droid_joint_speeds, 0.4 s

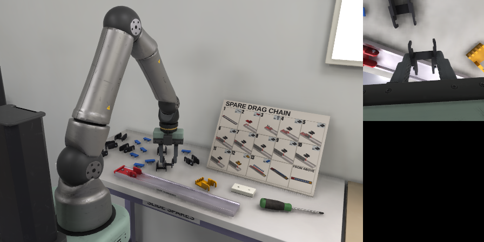R joints 8 20 6 124 -3 36 -26, 448 -24 80, 0 0 -100, 44 -90 0, 42. Torso joints 531. Base. Camera -469 -567 603, 83 45 -32, 48 -88 2

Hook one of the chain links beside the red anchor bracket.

[0.06, -0.10, 0.17, 0.12, -0.08, -0.01, -0.50, 0.71, 0.000, 0.000, 0.000, 0.000]
